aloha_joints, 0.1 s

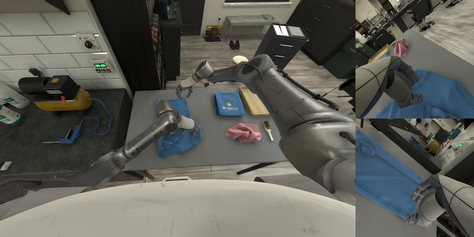R joints 77 27 -124 42 2 53 67, 710 -80 51, -1 7 -100, -10 99 7, 35, tips 14 25 134, 25 76 135, 6 77 135, -12 77 131. L joints 21 13 -49 119 43 -86 -23, 412 -70 57, 0 1 -100, 5 100 1, 32, tips 14 -26 135, 26 -74 136, 7 -74 136, -11 -74 131. Torso joints 815. Base. Camera 126 -4 680, 54 -3 -84, -5 -100 0
[0.374, 0.218, -0.849, 2.076, 0.755, -1.506, -0.394, 0.31, 0.014, -0.026, 0.135, 0.026, -0.074, 0.136, 0.007, -0.074, 0.136, -0.011, -0.074, 0.131, 1.339, 0.480, -2.160, 0.741, 0.033, 0.926, 1.176, 0.34, 0.014, 0.025, 0.134, 0.025, 0.076, 0.135, 0.006, 0.077, 0.135, -0.012, 0.077, 0.131, 0.815, 0.000, 0.000, 0.000]

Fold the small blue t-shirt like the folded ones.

[0.443, 0.209, -0.919, 2.047, 0.741, -1.466, -0.298, 0.35, 0.014, -0.023, 0.135, 0.026, -0.077, 0.136, 0.007, -0.075, 0.135, -0.011, -0.077, 0.131, 1.338, 0.479, -2.160, 0.739, 0.033, 0.926, 1.176, 0.35, 0.014, 0.025, 0.134, 0.025, 0.076, 0.135, 0.006, 0.078, 0.135, -0.012, 0.077, 0.131, 0.816, 0.000, 0.000, 0.000]
